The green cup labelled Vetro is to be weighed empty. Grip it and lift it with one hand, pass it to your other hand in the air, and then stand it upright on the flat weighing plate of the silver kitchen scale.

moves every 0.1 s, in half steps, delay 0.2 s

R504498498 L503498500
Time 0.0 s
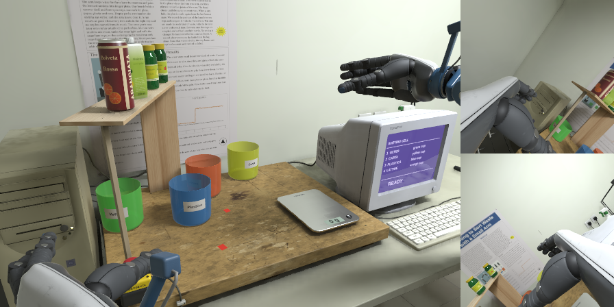C521 R574532452408520534532486594136t521485675i530648677m506649678r482650673l460647646e682617419 L452582349494524597599516502136t521515675i530352677m506351678r482350673l460353646e557639234

hold
L503496497i501500500m501500500r500515502l500503502
L503496497i503500500m502500500r501559491l502532509
Li503500500m503500500r502583458l508576494
R501498499 Lr503568425l510585454
Lr502530436l507551436
Ll501513452
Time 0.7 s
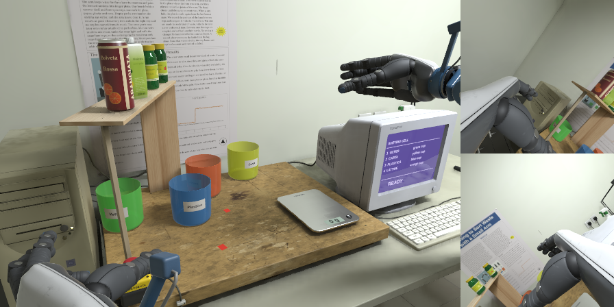C521 R574532452408521534532486594136t521485675i530648677m506649678r482650673l460647646e682617419 L452582349494524597599516502136t521516675i533352677m508351678r484429644l466415649e557639234

Ll500499482
Lr501500497l500498494
Ll501499496
Ri501500500m501500500r500485502l500497502
Ri503500500m502500500r501441491l502469509 Ll501500498
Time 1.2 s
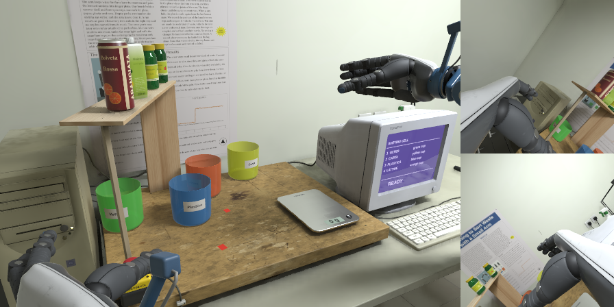C521 R574532452408521534532486594136t521485675i530648677m506649678r482650673l460647646e682617419 L452582349494524597599516502136t521516675i533352677m509351678r486443594l469445587e557639234

Ri503500500m503500500r502417458l509424494
Rr503432425l510415454
Rr502471436l506448436
Rr501495468l501487452
Rl500501483
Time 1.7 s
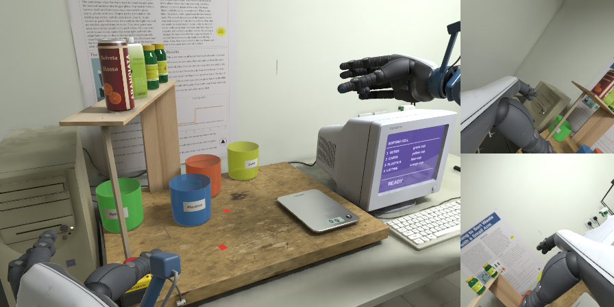C521 R574532452408521534532486594136t521484675i533648677m509649678r485557612l469557620e682617419 L452582349494524597599516502136t521516675i533352677m509351678r486443594l470445585e557639234

Rr501500497l501500495 Li501502501
Rl501500497 L507498507499502501500t500496501i501507501m500504500
L515502519496502504500t500493502i500510501m500507500
Rl501501498 L528508540492506509500t500491501i500510500m500510500
Rl501501498 L541514564486510515500t500490500i500509499m500510500
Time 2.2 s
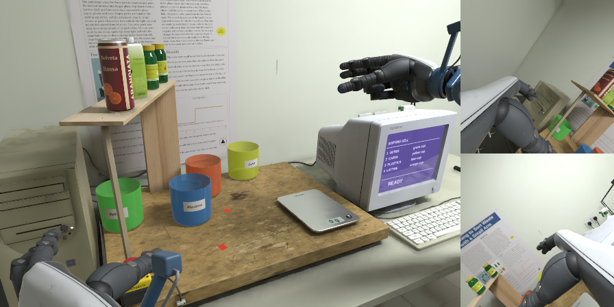C521 R574532452408521534532486594136t521484675i533648677m509649678r486557594l470554587e682617419 L453582350495525597599517501136t521513676i534358678m509353678r486443594l470445585e556639234

L549516582481514518500t500490500i500510500m500511500
L554518592478514520500t500490500i500510500m500511500
Rl500500499 L555518596475514523500t500490500i500510500m500511500
L555518599475512526500t500489500i500510500m500510500
L552514602475510526500t500490500i500510500m500510500
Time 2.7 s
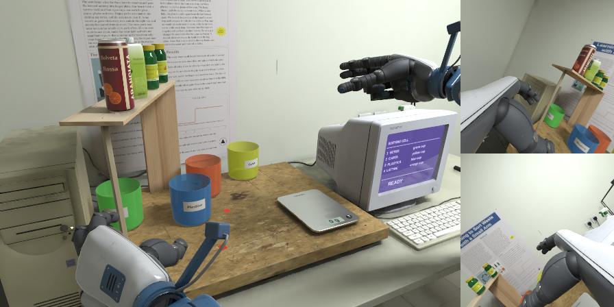C521 R574532452408521534532486594136t521484675i533648677m509649678r486557594l470555585e682617419 L463587367499537593595528490107t522499677i534373678m509369678r486443594l470445585e552640239

L548514603472508526500t500490500i500511500m500510500
L543514606470504526500t500490500i500511500m500511500
L536512608470500526500t500490500i500511500m500511500
L524510608470496524500t500490500i500510500m500511500
L510508609469492521500t500490500i500505500m500510500
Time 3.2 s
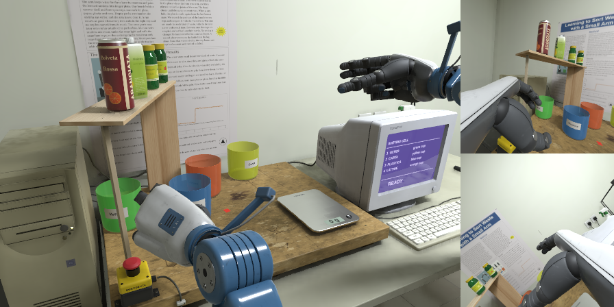C521 R574532452408521534532486594136t521484675i533648677m509649678r486557594l470555584e682617419 L476594397493560580584547472070t522481677i534392678m509388678r486444594l470445585e541644258

L493504606468490519500t500490500i500504500m500505500e450488637
L475502600468486519500t500497500m500504500e446476633
L456500590468484516500t500496500
L443498584469484515500t500498500i500502500m500502500l500500499
L432496578468484514500t500492498i500504499m500504499r500499497l500499497
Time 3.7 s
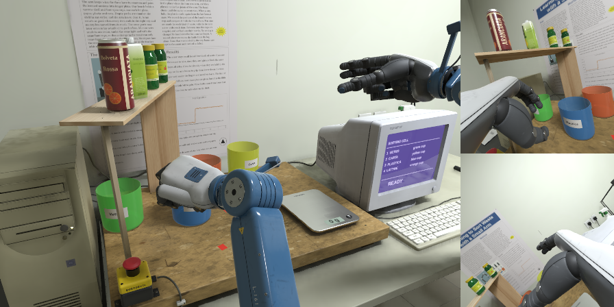C521 R574532452408521534532486594136t521484675i533648677m509649678r486557594l470555584e681617419 L473598424473577558578553466047t522469677i534401678m509400678r486444594l470445585e530642292

L424496572468482514500t500498500i500501500m500501500r500499500l501500500
L416496566471482511500t500501500i500498500m500499500l500500501e452440598
L413496561475486509500
L415496549483490506500
L426498538
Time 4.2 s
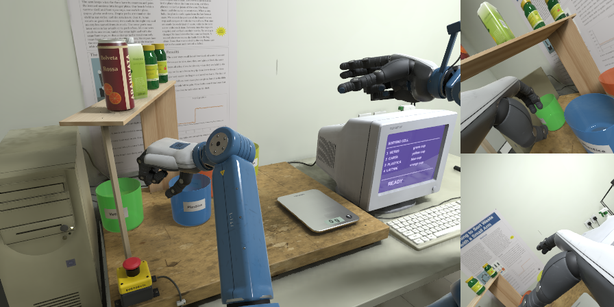C521 R574532452408521534532486594136t521484675i533648677m509649678r486557594l470555584e681617419 L452598442457586528578550462042t522465677i534401678m509401678r486443593l470444584e517629322

L448498526
L468498514
L483498506
hold
hold
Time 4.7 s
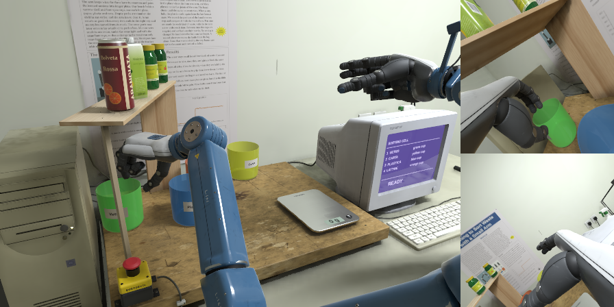C521 R574532452408521534532486594136t521484675i533648677m509649678r486557594l470555584e681617419 L437598450455587521578549462044t521466677i534401678m509401678r486443593l470444585e511620333

hold
hold
L504496498500500500500
L504494498
L504494498
hold
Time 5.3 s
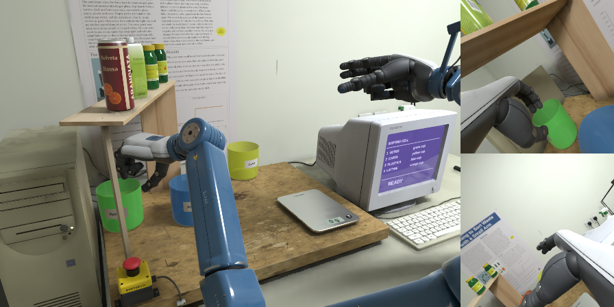C521 R574532452408521534532486594136t521484675i533648677m509649678r486557594l470555584e682617419 L436599450455587522578550462044t521466677i534401678m509401678r486443593l470444585e511620332

hold
L496516502496500493500t500498500i500501500m500502500
L490536505494500486500t500495500i500504500m500505500
L490550505494500486500
L493554502495500490500t500496500i500504500m500505500e500500500
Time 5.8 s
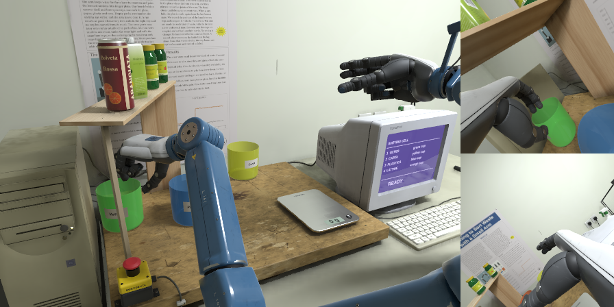C521 R574532452408521534532486594136t521484675i533648677m509649678r486557594l470555584e681617419 L436601450458589520580546461042t522465676i534401678m509402678r486443593l470444585e510620333

L497548500497500494500t500496500i500504500m500505500
L500534500498500496500i500504500m500505500
L503520500t500496500i500504500m500505500
L503510500t500496500i500504500m500505500
Li500504500m500505500
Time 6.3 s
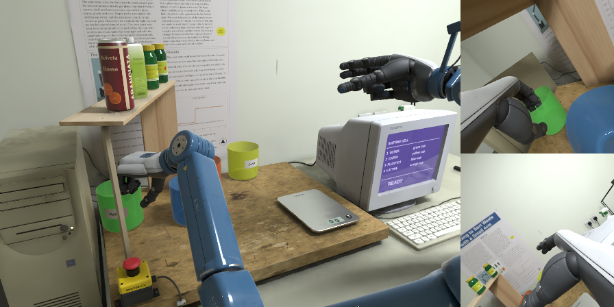C521 R574532452408521534532486594136t521484675i533648677m509649678r486557594l470555584e681617419 L434614451465592517583539460028t522458677i534408678m509410678r486443593l470444585e511620333

Lt499496500i500504500m500505500
L503496497t499496500i500504500m500505500
Lt500496500i500504500m500505500
Lt500496500i500504500m500505500
Lt500496500i500505500m500505500
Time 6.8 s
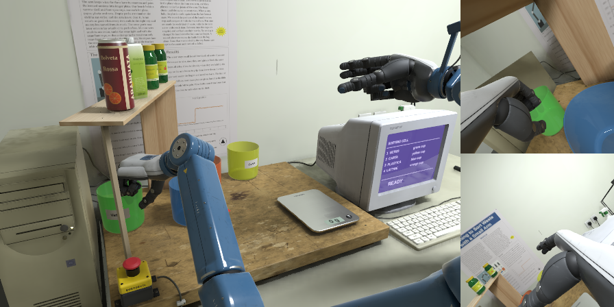C521 R574532452408521534532486594136t521484675i533648677m509649678r486557594l470555584e682617419 L434615451465592517583539460015t521452677i534414678m509418678r486443593l470444585e512621332

Lt500496500i500505500m500506500
Lt500496500i500505500m500506499
Lt500501500i500505500m500501499
Lt500501500i500505500
Lt500493498i499502499m500504498
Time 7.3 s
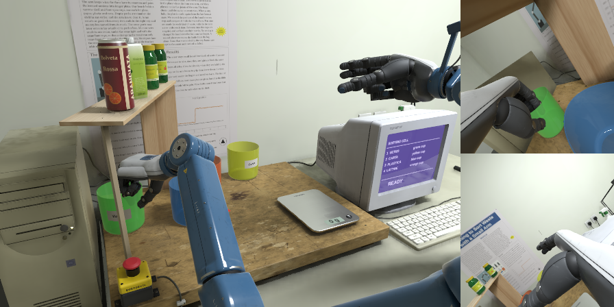C521 R574532452408521534532486594136t521484675i533648677m509649678r486557594l470555584e682617419 L434615451465592517583539460003t522448677i534421678m509424679r486443593l470444585e512621332

Lt501482494i498505497m500509496r499500497l501500497
Rt500502501i501495501m500498500 Lt503473490i498509495m499513494r499500496l501499496
R501500499501496499500t500505501i501492501m500495500 L507490498t503472489i498511495m499514493r500500496
R497504497503492494500t500508501i500490500m500492500 L514480497t502474490r500500496l501499496
R493510499505484489500t500509501i500491500m500490500 L529468486r500500496
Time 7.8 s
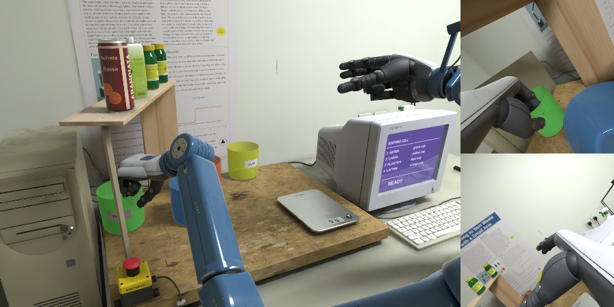C521 R574532452408521534531486594136t521486676i534645678m509648678r486557594l470555584e682617419 L434615451465592517583539460000t522445676i533424677m509425678r486443590l470444581e512621332

R489514498508476483500t500510500i500491500m500490500 L542464473r500499496l501499497
R487514496508472480500t500510500i500490500m500489500 L560466454r500499496l500499497
R487516499508470480500t500510500i500489500m500489500e562468528 L570470440
R487516499508468480500t500510500i500489500m500489500e566464529 L579478428r500499496l500499497
R487516499509466481500t500511500i500490500m500490500e562462528 L580482424
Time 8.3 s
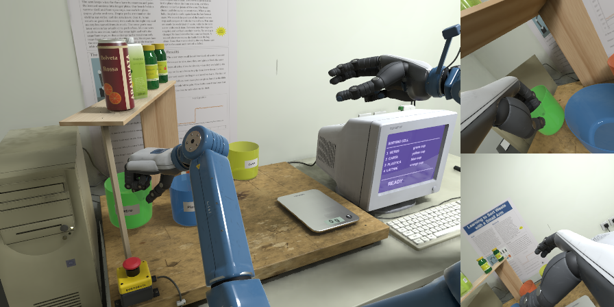C521 R569536451407532518511477597107t522501677i534628678m509632678r486557594l470555584e690613423 L444608444465592518583539460000t522445676i533424677m511426677r486442584l470442576e514623330

R487516499508466483500t500511500i500490500m500490500e556462525 L584486425r499499497l500499497
R489516500509468484500t500511500i500490500m500490500 L583488430
R489516500511468486500t500510500i500489500m500489500 L580490438496508499500t503474490r499498498e514522461
R487516499511466486500t500510500i500489500m500489500 L575492447496516499500e504518455
R487516499511466486500t500509500i500489500m500489500 L562492457496526499500
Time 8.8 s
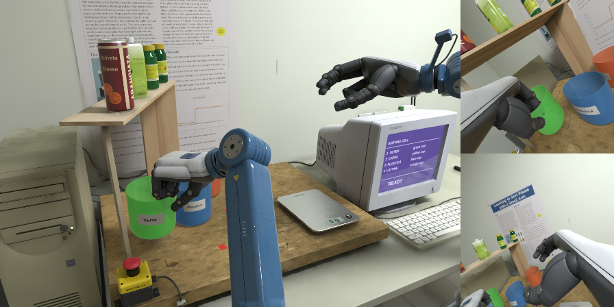C521 R565542449412547495478470593073t521518677i534611678m509615678r486557594l470555584e704603430 L466604425464592519582540460000t522445676i533424677m511426677r486441580l469441573e520633317

R487516499512466487500t500510500i500495500m500490500 L551492469497534497500
R487516499514466488500t500510500i500495500m500495500 L546492475497540497500
R487516499514466488500t500503500m500495500 L543490480499540499500
R487516499515468490500t500503500 L543490483501540499500
R487518499517468491500i500499500 L541490486501540499500
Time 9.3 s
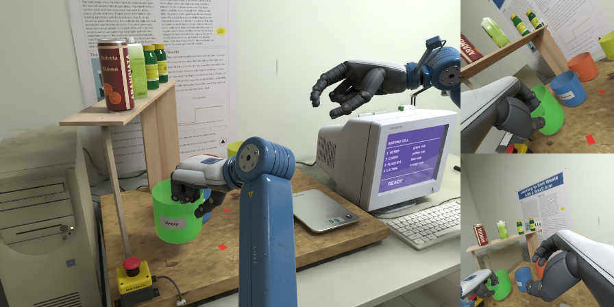C521 R561548448424560475447465577044t521533677i534598678m509600678r486557594l470555584e712592436 L481603417470592526568539438000t522445676i533424677m511426677r485440579l469441572e520636303

R486518498518468492500t500509498i500496499m500497499r499500497l500501498 L541490489500540497500i498509497m497514493r500499500
R484518496518468492500t500502500i500499500m500499500r499500500l500501500 L539488493500538497500
R486518495520470494500i500501500r500500501l500500501 L541488497501540499500
R486518495521470492500 L540486499501540499500
R487518493522470494500 L538486500501540499500
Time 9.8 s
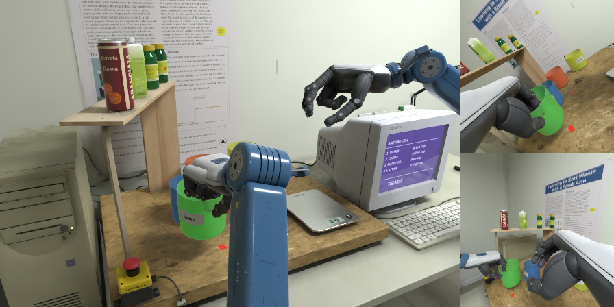C521 R558554447439571465424460551036t521538676i534595678m509596678r486557593l470556584e711584441 L493601415481592534542539418000t522445676i534424677m509426678r486439580l469441572e514635291

R487518493524470495500 L537486505503540497500
R487520493524472495500 L537488507501540496500
R487520493525474494500 L538486509500540497500
R487520493525474494500 L539486512501540499500
R488520492527474492500 L539484512503540497500
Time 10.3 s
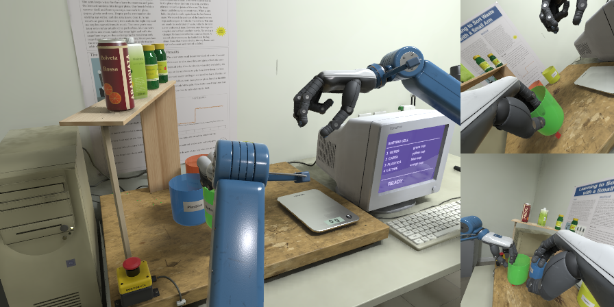C521 R554559446452581467413457523039t521536677i534597678m509596678r486557594l470555585e703580443 L502598416493592538514538409000t522445676i534424677m509426678r486439580l469441572e506629286

R488522492528476494500 L539484514503538497500
R488522489528476494500 L539484517503538497500
R490524490528478494500 L542484520501540499500
R488524492528478494500 L542482520501540499500
R490528493522482494500 L539482520501534499500
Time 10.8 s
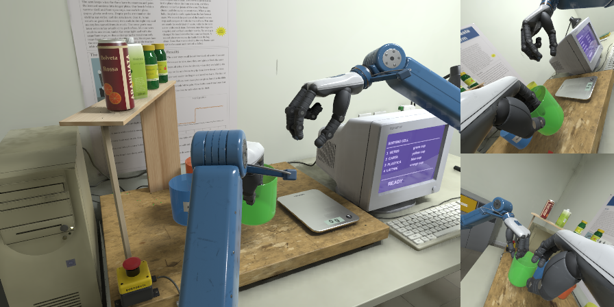C521 R551567444465591480408462488039t521536677i534597678m509596678r486557594l470555585e694576446 L514595420508592537478538410000t522445676i534424677m509426678r486439580l469441572e499623288

R491528492515488495500 L533484517501528496500
R493524493 L526488513501520496500e503496538
R496518496503500500500 L517490508501512499500
R500508497 L510494504
hold
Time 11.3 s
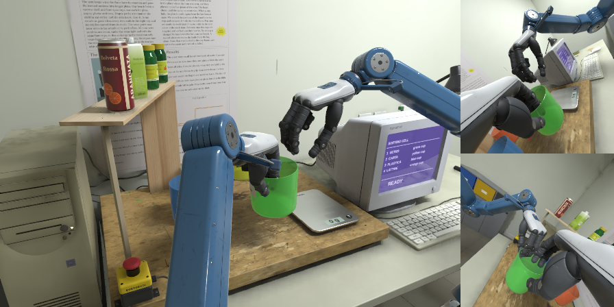C521 R548575443470595490409469472039t521536677i534597678m509596678r486557594l470555585e688575446 L523592425518592534456539419000t522445676i534424677m509426678r486439580l469441572e495619298

R503498497 Lt502475490m498515492
L501496499
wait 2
R504496498
hold
R504496498
R504496498
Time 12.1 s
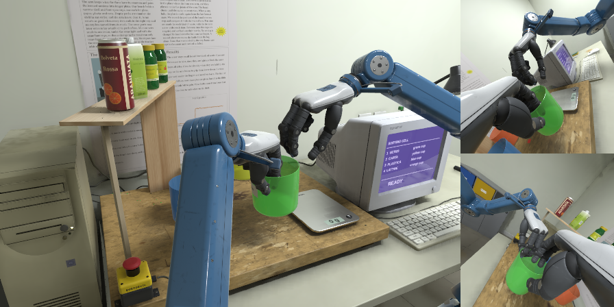C521 R548576443470595491409469473039t521536677i534597678m509596678r486557594l470555585e689576446 L523592425519592534456539419000t522445676i533424677m508426678r486439580l469441572e495619299

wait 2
R496514499504500498500t500504500i500497500m500497500
R487530499506500497500t500506500i500496500m500495500
R487544499i500496500m500495500
R493546499504500498500t500505500i500496500m500495500
R499542499t500504500i500496500m500495500e500514494
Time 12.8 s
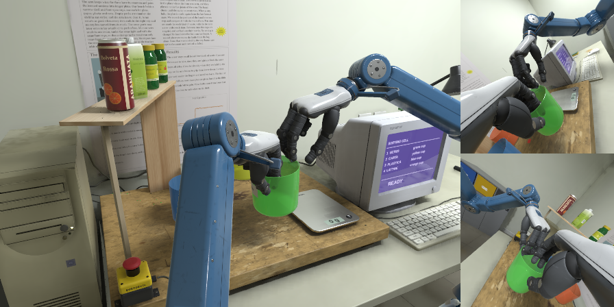C521 R546580443472596493409471472031t521541677i534593678m509593678r486557594l470555585e687576446 L523592425519592534456539419000t522445676i533424677m508426678r486439580l469441572e495619299

R499528499t500504500i500496500m500495500
R501516499t500505500i500496500m500495500
R501508499500500500500t500505500i500496500m500495500
Rt500505500i500495500m500495500
Rt500505500i500495500m500495500 Lt501475491
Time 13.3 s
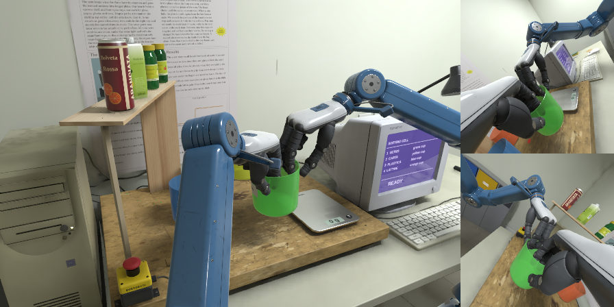C521 R545589443472596494408472472017t522548677i534587678m509585678r486557594l470555585e688580444 L523592425519592534456539419000t522445676i533424677m508426678r486439580l469441572e495619299

R504498498t500505500i500495500m500495500
Rt499505500i500495500m500500499
Rt499505500i500495500m500501499
Rt500505500i500499500
Rt501505498i499497499m500496499r500500499l501500499
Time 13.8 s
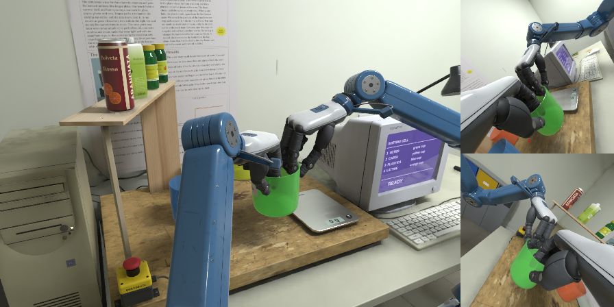C521 R545589443472596494408472472004t521555677i534580678m509581678r486557594l470555585e688580444 L523592425519592534456539419000t522445676i533424678m508425678r486439580l469441572e495619299

Rt502514494i498492497m500491497r500501496l501501497
Rt502523490i497487495m499487495r500500496l501501496
Rt502522491r500500496l501501496
Rt501516494i498491496m499491496r500500496l501501496
Rt502516494r500500496
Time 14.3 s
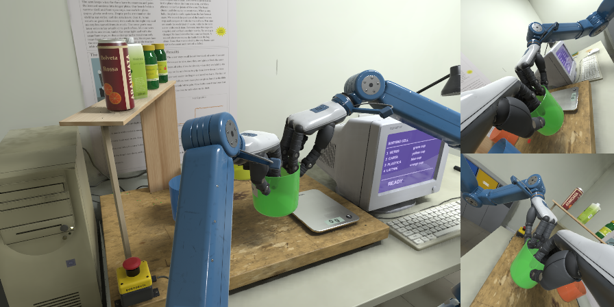C521 R545589443473596494408472472000t521558676i533579678m509579678r486557590l470556581e688580444 L523592425519592534455539419000t522445676i533424678m508425678r486439580l469441572e495619299

Rr500501496l500500497 Lt501482493i499507497m499512493
Rr499501496l500500497 Lt500494498i500502499m500504498
Lt500501500i500499500m500499500
Ri499491497r499501496l500501497
Lt500501500i500499500
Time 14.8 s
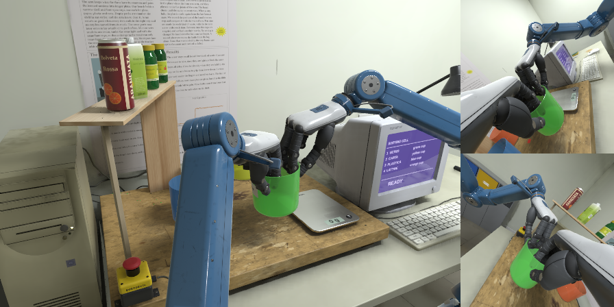C521 R545589443473596494408472471000t521558676i533579678m508579678r486558584l470557576e688580444 L523592425519592534456539419001t522446676i534423678m509425678r486439580l469441572e495619299

Lm500500499
Rt501516494r500502498l500501498 Lt500503500i500497500m500498500
Lt499507500i500493500m500491500r500502503l501502503
Lt499511500i500489500m500486499r500504505l500502505
Lt500509500i500491500r500502509l501504505
Lt500504500m500495500r500501505l501502507
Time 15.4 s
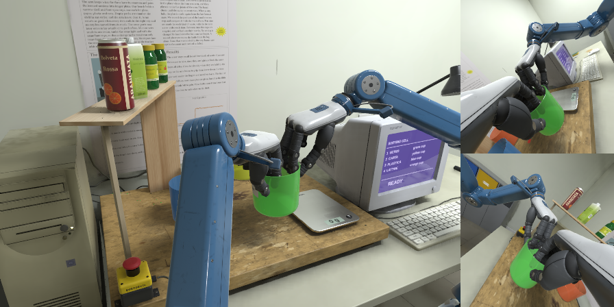C521 R545589444473596494408472472000t521558676i534578678m508579678r486560580l469559572e688580444 L523592425519592534456539419009t522450676i534418678m508420678r486440580l469441573e495619299

Lr500500503l501500505
L504496498r500500503l501500505
L503484497
L500466494r500500503
L497440486r500500503l500500501
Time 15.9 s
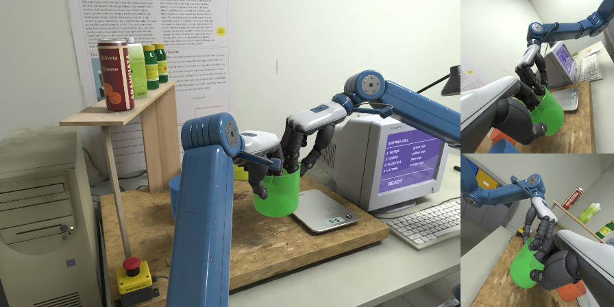C521 R545589444473596494408472472000t521558676i534578678m508579678r486560579l469559572e688580444 L523592425519592534456539419027t521458676i534409678m508409678r486443589l470444582e495619299

L496418475
R509496503500504500500 L494410456e469464515
R517498508499508501500 L495418438
R532500516500516503500 L498434418
R542500523500526503500 L497452407
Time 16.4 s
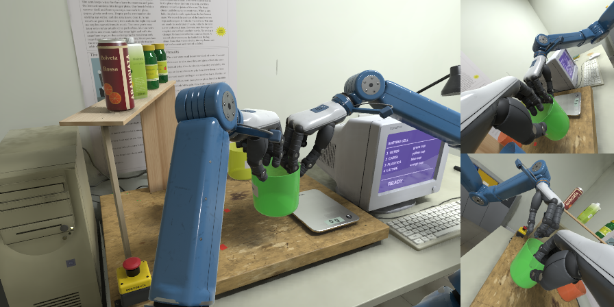C521 R545589444473596494408472473000t521558676i534578678m508579678r486560579l469559572e688580444 L522576420518592535456539419027t521458676i534409678m508409678r486443593l469445584e489612302

R546500527499532504500t501517494m500490496r500501500 L500470407e489496448
R548504528499534504500t501520492i498490496m500489494 L503482418e497502453
R548508528499534501500t502523491i497489496m499488494 L503492442
R543506527499534501500t502524490i497488495 L502496466
R542508526499534501500 L501500484
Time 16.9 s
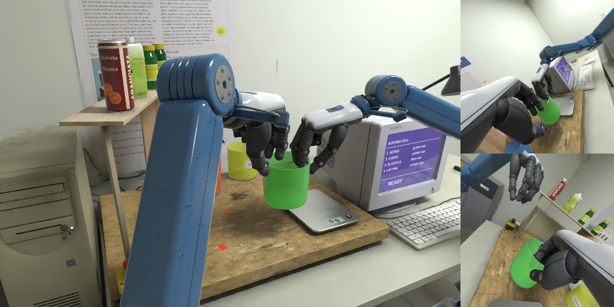C521 R553590449470595499405470492000t522558676i534578678m509579678r486560579l469559572e702582443 L521565399518592536456540420027t521458676i534409678m508409678r486443593l469445584e485609290

R542508526500534503500m499488494 L503500494
R543510524500534503500
R542512523500534503500
R542516523500534503500
R542520526499534501500
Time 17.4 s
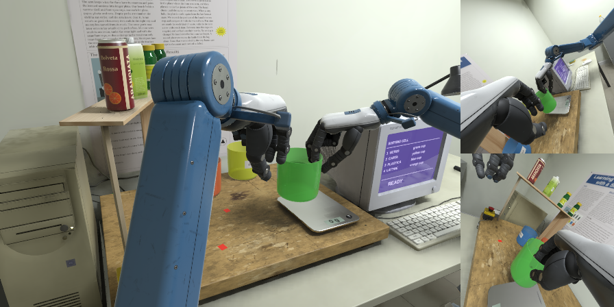C521 R566593458469595508409468526000t521558676i533578677m509578677r486561579l469559572e715586439 L521564393519592535456539419027t521458676i534409678m508409678r486443593l469445584e485609287

R540528524499534501500
R536534520500530500500
R529540516503520500500
R520540511501510499500
R511534505501504499500
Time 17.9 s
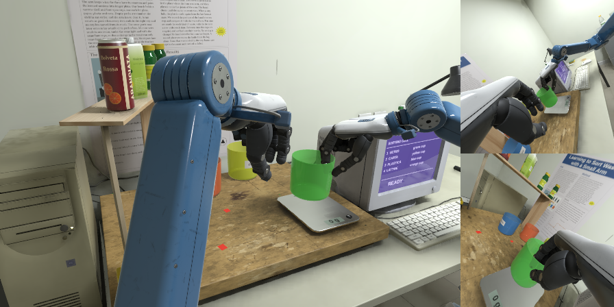C521 R576599465470594516422466553000t521558676i533578677m509578677r486561580l469559572e722593433 L521565393519592534456539419027t521458676i534409678m508409678r486443593l469445584e484609287

R506520503t501520492i498490496m499489494r499501499
R503508500t501515495i499492498m500491496
R501500499500500500500
Ri499492497
hold
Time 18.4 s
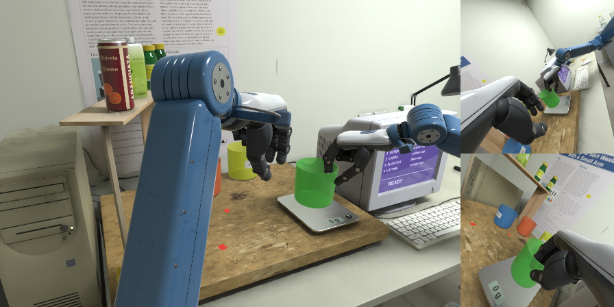C521 R579607467471594518424466556000t521558676i533578678m509578677r485561579l469559572e724597430 L521565393519592534456539419027t521458676i534409678m508409678r486443593l469445584e484609287

hold
hold
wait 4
R501500499499498499500
R503504500
R501506501498498496500
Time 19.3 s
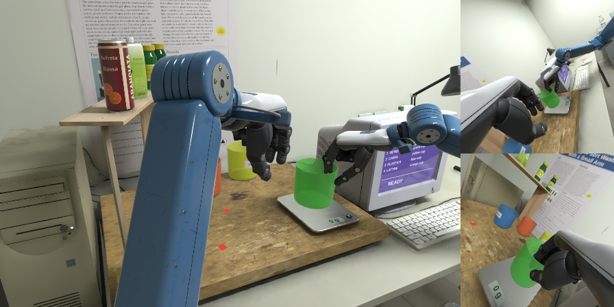C521 R578607467471594518424466556000t521557676i534578678m509578677r485561579l469559572e724597430 L521565393519592534456539419027t521458676i534409678m508409678r486443593l469445584e484609287

R503506500
R503504500
R504508498
R503508500
R501508499
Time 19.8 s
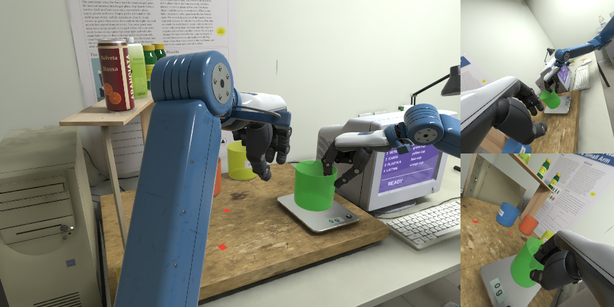C521 R578609467473595516423469555000t521557676i534578678m509578677r485561579l469559572e724596430 L521565393519592534456539419027t521458676i534409678m508409678r486443593l469445584e484609287

R501508499
R501498499t501519493m499490495
Rt501520492i498491497m498489494
hold
R503498500
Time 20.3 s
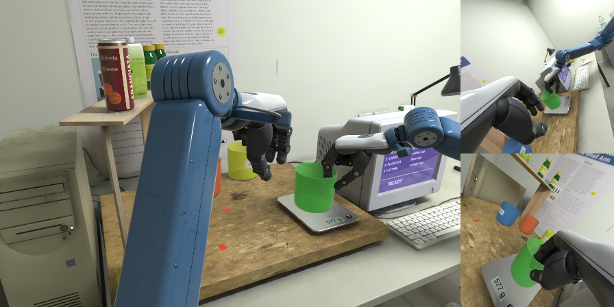C521 R579610467473595516423469555000t521558676i534578678m510578677r485561579l469559572e724597430 L521564393519592534456539419027t521458676i534409678m508409678r486443593l469445584e484609287

hold
hold
Rt501517494i499492497m500491496
Rt500507498i499497499m500496498
Rt500499500i500501500m499500500
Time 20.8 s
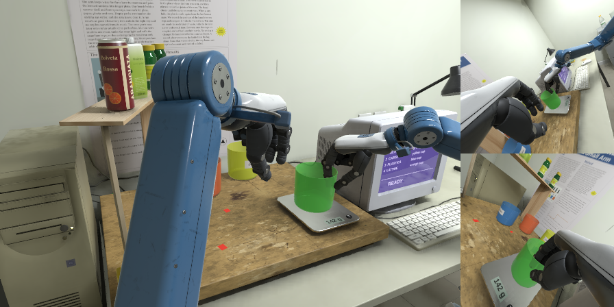C521 R578610467473595516423469555000t521558676i533578678m508578677r485561579l469559572e724597430 L521565393519592534456539419027t521458676i534409678m508409678r486443593l469445584e484609287

Rm500501500
Ri500501500
Rt500499500i500501500m500501500
Rt500498500i500502500m500502500
Rt500492500i500506500m500506500r500499502l500499502
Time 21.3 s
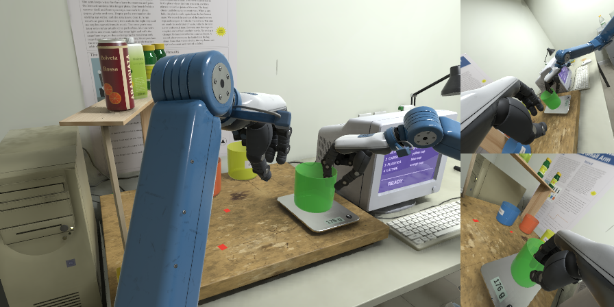C521 R578610467473595516423469555003t521556676i533580678m508580678r485561579l469559572e724597430 L521565393519592534456539419027t521458676i534409678m508409678r486443593l469445584e484609287

Rt500489500i500509500m500510500r500498506l501498505
Rt500487500i500511500m500511500r501495507l501498504
Rt500488500i500511500m500511500r500498508l501498507
Rt501491500m501507500
Rr500500506l500500504
